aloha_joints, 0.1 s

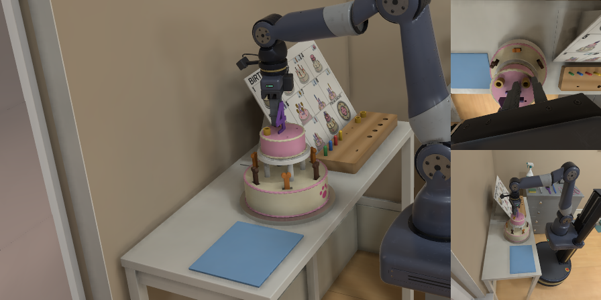R joints 2 20 81 0 78 -19, 482 -13 1056, 1 0 -100, 29 -96 0, 26. Torso joints 464. Base. Camera -323 1450 1740, 50 -76 -41, -85 -51 -11
[0.033, 0.345, 1.416, 0.003, 1.369, -0.330, 0.24, 0.464, 0.000, 0.000, 0.000]

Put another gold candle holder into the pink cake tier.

[0.067, 0.352, 1.363, 0.004, 1.415, -0.364, 0.24, 0.464, 0.000, 0.000, 0.000]
